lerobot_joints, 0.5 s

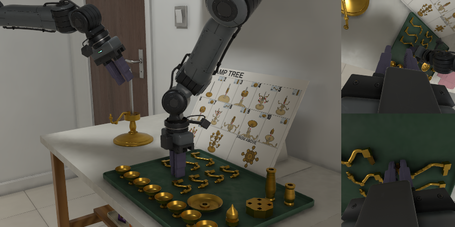R joints 32 31 -96 78 -38 -38 -44, 270 -168 16, 0 -1 -100, 25 97 0, 11. L joints -1 40 -57 128 -15 -65 93, 277 52 264, 38 -31 -87, 10 -92 37, 29. Torso joints 700. Base. Camera -497 -855 450, 71 66 -25, 67 -74 -2
{"right_j1.pos": 32.4, "right_j2.pos": 30.9, "right_j3.pos": -95.5, "right_j4.pos": 78.2, "right_j5.pos": -38.4, "right_j6.pos": -37.9, "right_j7.pos": -44.4, "right_grip.pos": 11, "left_j1.pos": -1.5, "left_j2.pos": 40.1, "left_j3.pos": -56.6, "left_j4.pos": 128.4, "left_j5.pos": -14.6, "left_j6.pos": -65.1, "left_j7.pos": 92.7, "left_grip.pos": 31, "t1.pos": 700.0, "forward.pos": 0.0, "left.pos": 0.0, "turn_left.pos": 0.0}

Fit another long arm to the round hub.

{"right_j1.pos": 33.2, "right_j2.pos": 32.8, "right_j3.pos": -94.5, "right_j4.pos": 82.5, "right_j5.pos": -41.3, "right_j6.pos": -39.6, "right_j7.pos": -42.3, "right_grip.pos": 0, "left_j1.pos": -1.4, "left_j2.pos": 40.1, "left_j3.pos": -56.6, "left_j4.pos": 128.4, "left_j5.pos": -14.6, "left_j6.pos": -65.1, "left_j7.pos": 92.7, "left_grip.pos": 31, "t1.pos": 700.0, "forward.pos": 0.1, "left.pos": 0.3, "turn_left.pos": 0.0}
